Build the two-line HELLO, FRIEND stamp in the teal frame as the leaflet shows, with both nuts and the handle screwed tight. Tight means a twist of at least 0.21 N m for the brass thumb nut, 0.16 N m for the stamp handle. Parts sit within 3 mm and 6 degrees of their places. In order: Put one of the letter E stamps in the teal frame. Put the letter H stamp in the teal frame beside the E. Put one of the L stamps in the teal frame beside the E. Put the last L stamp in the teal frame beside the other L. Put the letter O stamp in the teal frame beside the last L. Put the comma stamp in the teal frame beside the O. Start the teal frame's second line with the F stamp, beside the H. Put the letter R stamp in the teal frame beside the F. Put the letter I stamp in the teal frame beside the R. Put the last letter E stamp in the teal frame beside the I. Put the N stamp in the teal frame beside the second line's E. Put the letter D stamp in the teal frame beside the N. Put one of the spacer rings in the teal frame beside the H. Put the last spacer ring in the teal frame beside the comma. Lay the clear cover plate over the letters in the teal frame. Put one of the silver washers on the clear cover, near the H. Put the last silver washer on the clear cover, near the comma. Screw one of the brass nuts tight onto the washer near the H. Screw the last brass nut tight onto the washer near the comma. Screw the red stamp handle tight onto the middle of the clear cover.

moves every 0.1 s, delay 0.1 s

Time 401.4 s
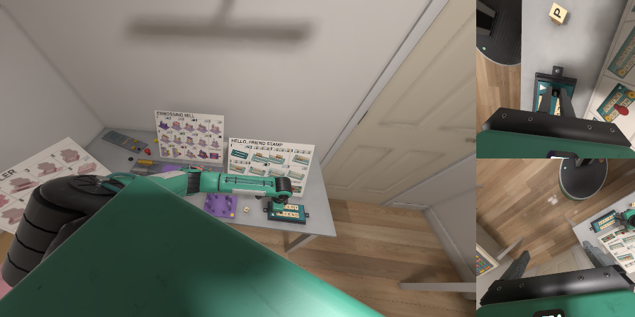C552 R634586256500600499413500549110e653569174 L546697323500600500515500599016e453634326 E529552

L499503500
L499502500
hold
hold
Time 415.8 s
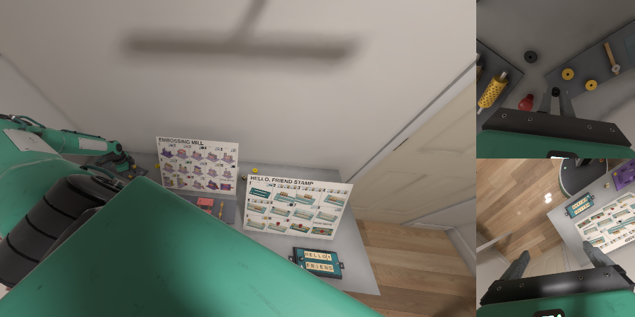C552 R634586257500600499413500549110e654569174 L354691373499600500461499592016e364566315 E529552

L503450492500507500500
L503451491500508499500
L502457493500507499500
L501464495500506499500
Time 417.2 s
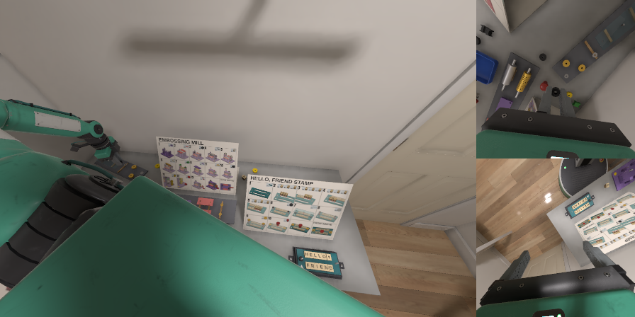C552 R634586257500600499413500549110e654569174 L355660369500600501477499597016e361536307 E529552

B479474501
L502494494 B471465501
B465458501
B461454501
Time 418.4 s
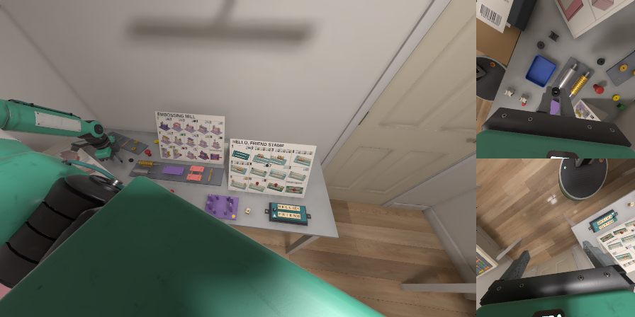C551 R634586257500600500413500549110e653570177 L355659370499600501477499597016e360536309 E529552

hold
hold
hold
hold
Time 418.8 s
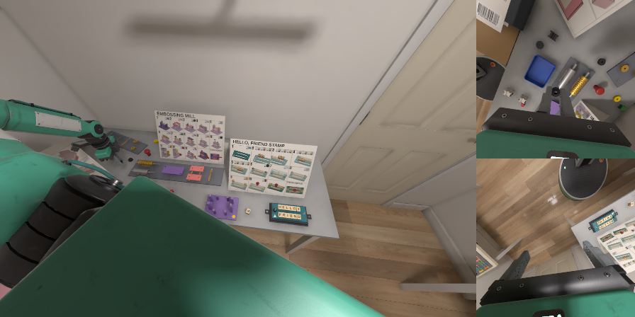C552 R634586257500600499413501549110e654570173 L355661369500600500477500597016e362536306 E529552

hold
hold
hold
hold
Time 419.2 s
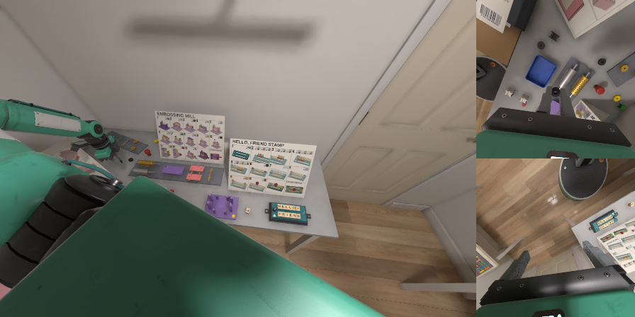C552 R634586257500600499413500549110e653569174 L355660369500600501477499597016e361536307 E529552

hold
L508499496
L517498492500501500500
L527498488500502500500
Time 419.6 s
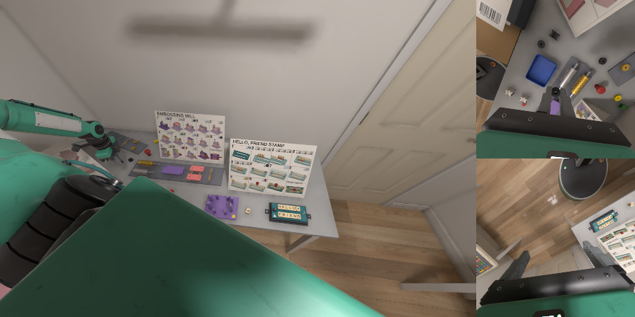C552 R634586257500600499413500549110e654569174 L357660368500600501477499597016e362536307 E529552

L534498485500502500500
L542498485500502500500
L547498485500502500500
L550498484500503500500
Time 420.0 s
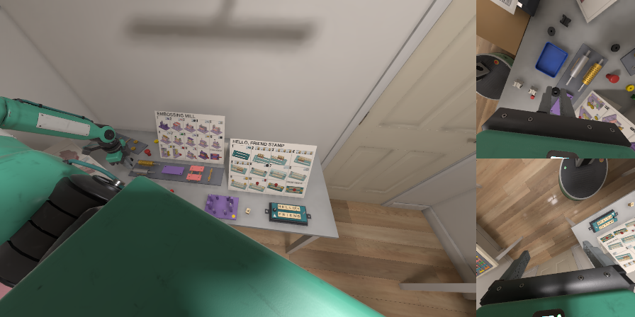C552 R634586257500600499413500549110e654570174 L372660363499600501480499598016e362532306 E529552

L551498483500503499500
L550498483500503499500
L548498483500503500500
L547498481500503500500
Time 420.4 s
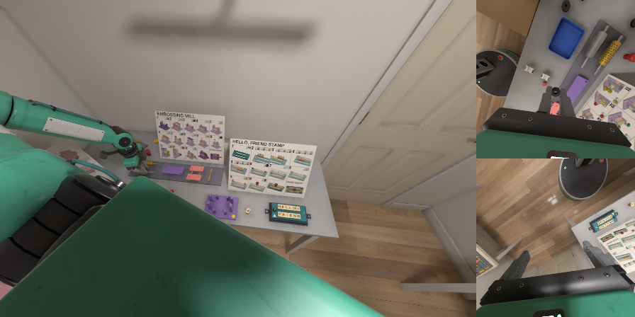C552 R634586257500600499413500549110e653570174 L393659356499600501484499599016e364530308 E529552

L547499480
L548499481500502499500
L548499483500503499500
L547499485500503500500
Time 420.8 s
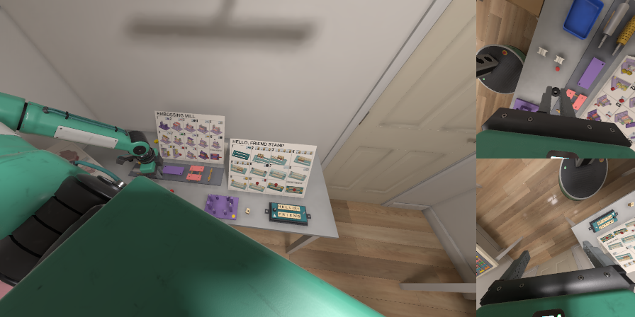C552 R634586257500600499413500549110e653569174 L413659348500600501488499599016e363534310 E529552

L547499485500503500500
L548499484500503500500
L549499484500503500500
L551499485500503500500
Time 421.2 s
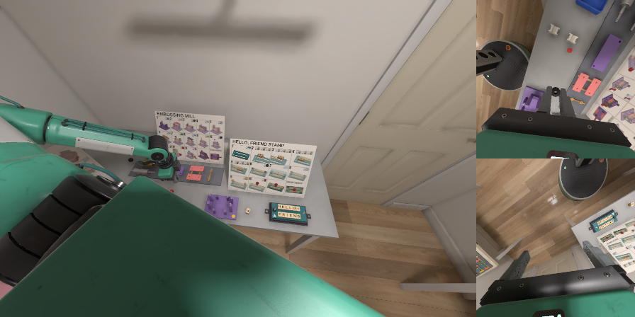C552 R634586257500600499413500549110e653569174 L434659342500600501492499600016e363548313 E529552

L552499488500503500500
L552500488500503500500
L551501487500503500500
L551501488500504500500
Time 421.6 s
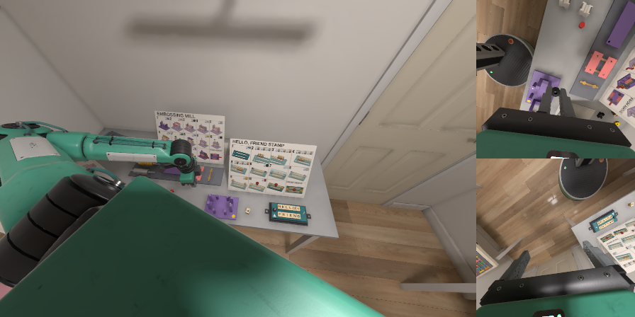C552 R634586257500600499413500549110e653569174 L456659336499600501496499600016e367574318 E529552

L550501490500504500500
L549501491500504500500
L549502491500504500500
L550503490500504499500
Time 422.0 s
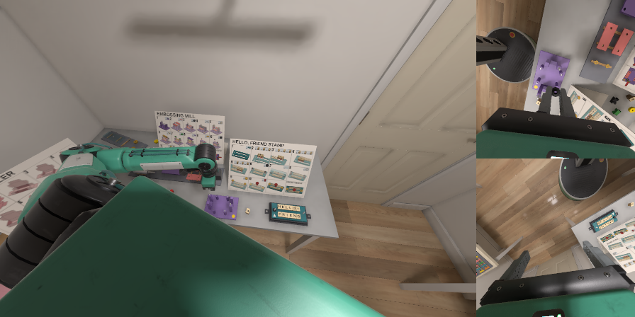C552 R634586257500600499413500549110e653569174 L477660332499600501502499600016e382600323 E529552

L551504490501504499500
L551503490501504500500
L552501491500504500500
L551501492500503500500
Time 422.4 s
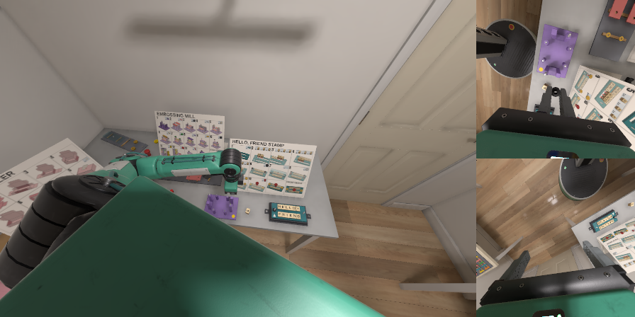C552 R634586256500600499413500549110e653569174 L499661328499600501508499600016e404618328 E529552

L549503493500503499500
L548506493500503499500
L548508493
L548508492
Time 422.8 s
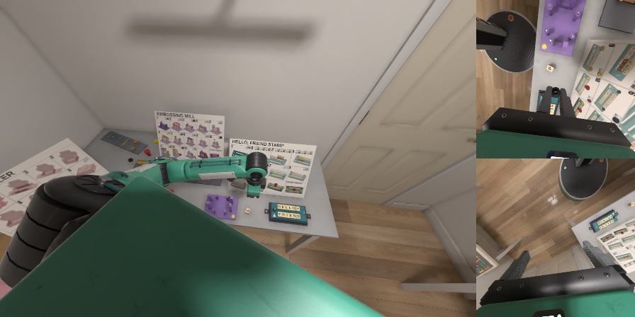C552 R634586256500600499413500549110e653569174 L520663325499600501512499599016e427627331 E529552

L548508491500501499500
L548508492
L548508493
L549509493
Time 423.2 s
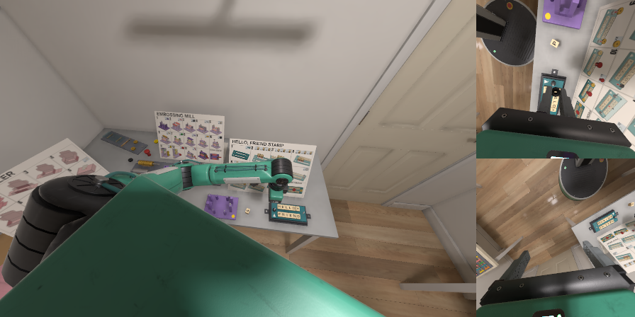C552 R634586256500600499413500549110e653569174 L541667322500600501513499599016e448631330 E529552

L550510493
L551511493
L551510494
L549509495
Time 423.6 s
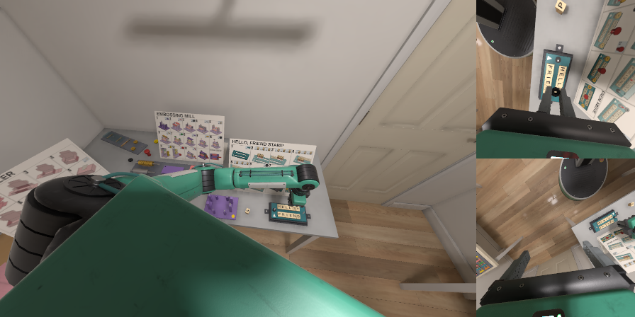C552 R634586256500600499413500549110e653569174 L563672319499600501513499599016e468631326 E529552

L545509496
L537512497
L527514497
L514515498
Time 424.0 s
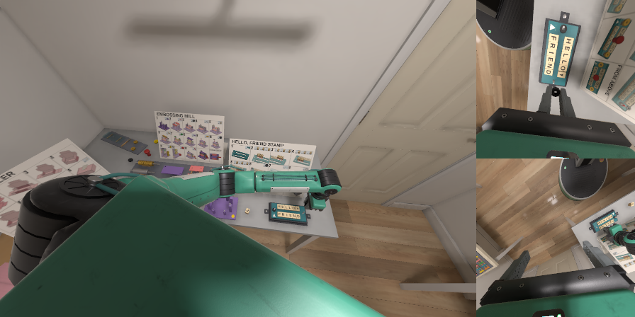C552 R633586256500600499413500549110e652569174 L581677317499600501513499599016e486628321 E529552

L503515499
L498514500
L498511500
L498509499
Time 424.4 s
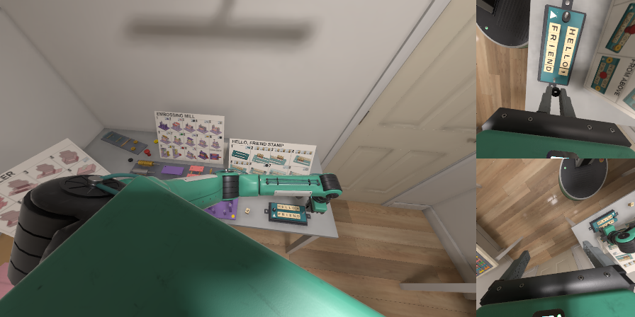C552 R633586256500600499413500549110e652569174 L584683317500600501513499599016e490629318 E529552

L499507499
L499505499
L499502499
hold
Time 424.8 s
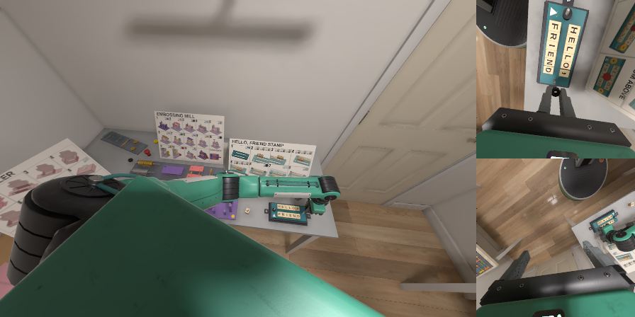C552 R633586256500600499413500549110e652569174 L584687317500600501513499599016e490629317 E529552

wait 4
L499500500
hold
L498500499
L497501499
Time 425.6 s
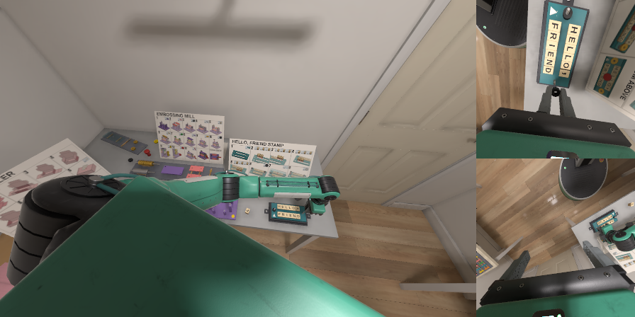C552 R633586256500600499413500549110e652569174 L584687317500600501513499599016e490630317 E529552

L496504500
L496505500
L497506499e501498501
L497506499e502498501
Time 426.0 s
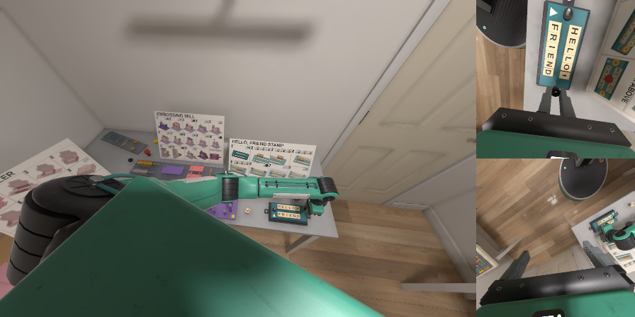C552 R633586256500600499413500549110e652569174 L583689317500600501513499599016e489630317 E529552

L498505500e503499499
L499504500e503501498
L499503500
L499502500
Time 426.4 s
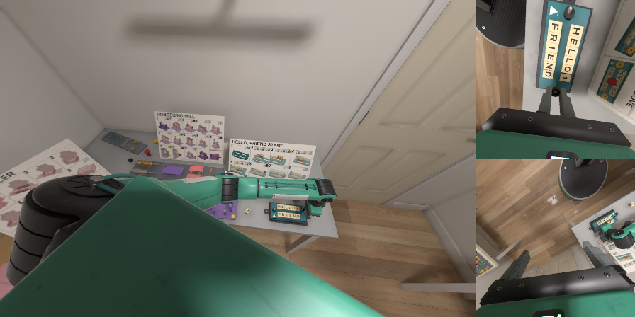C552 R633586256500600499413500549110e652569174 L583691317500600501513499599016e489630317 E529552

hold
hold
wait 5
L498499500
L497499500
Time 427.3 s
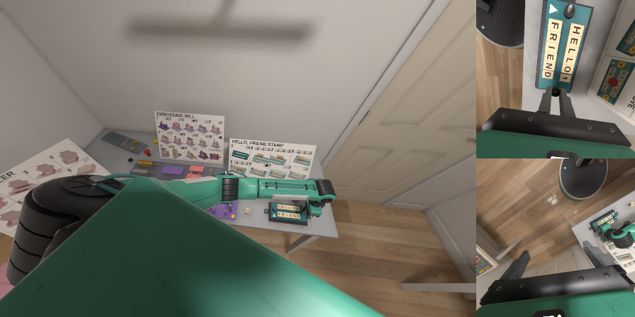C552 R633586256500600499413500549110e652569174 L583692317500600501513499599016e489630317 E529552

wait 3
L499499499
hold
L498500498
L498501498
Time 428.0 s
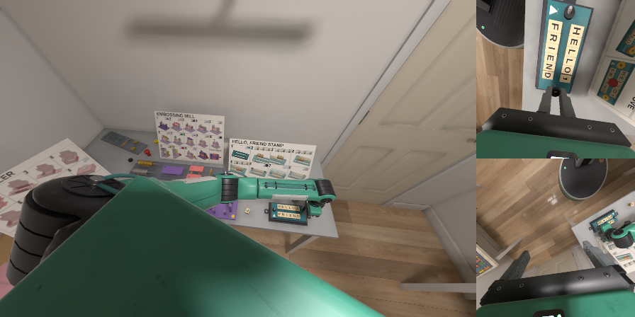C552 R633586256500600499413500549110e652569174 L582692317500600501513499599016e489630317 E529552

L498501498
L498502499
hold
L498502500
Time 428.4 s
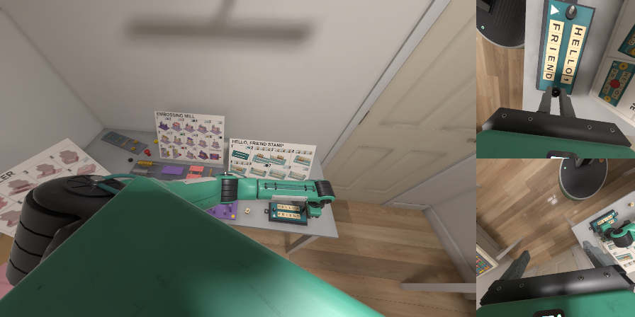C552 R633586256500600499413500549110e652569174 L582693316500600501513499599016e489631316 E529552

hold
L498503500
hold
L498503500500500501500
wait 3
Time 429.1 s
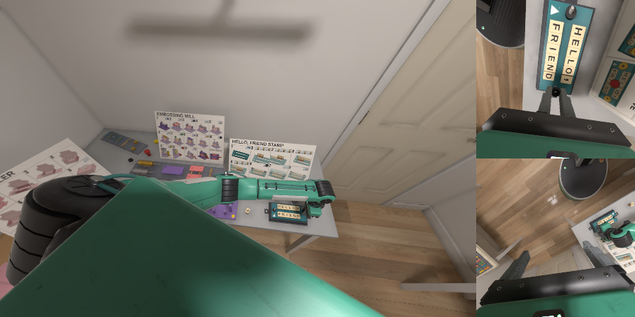C552 R634586257500600499413500549110e653570174 L582693316500600501513499599016e489631316 E529552

hold
L499503499
hold
L500503499
L500504499
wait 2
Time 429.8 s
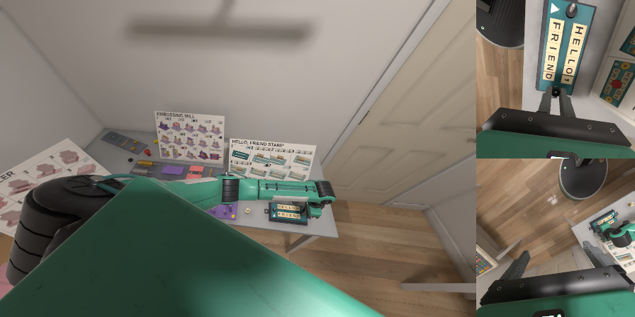C552 R634586257500600499413500549110e652569174 L583694316499600501513499599016e489631316 E529552

hold
hold
hold
hold
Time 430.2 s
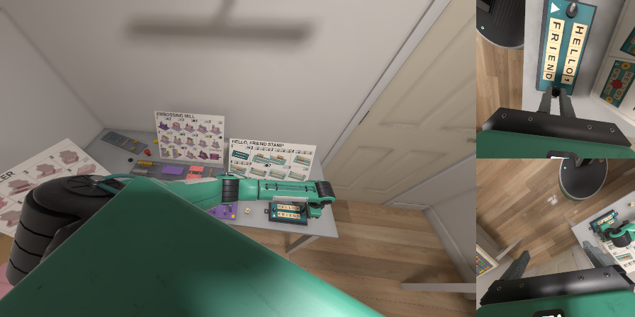C552 R633586256500600499413500549110e652569174 L583694316500600501513499599016e489631316 E529552

L499501500
L499502500
L499504500
L499505500
L499506500
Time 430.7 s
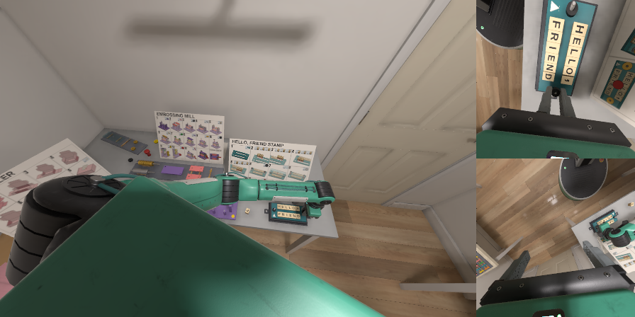C552 R633586256500600499413500549110e652569174 L583696316499600501513499599016e490631315 E529552

L499505500
L499503500
L498502500
hold
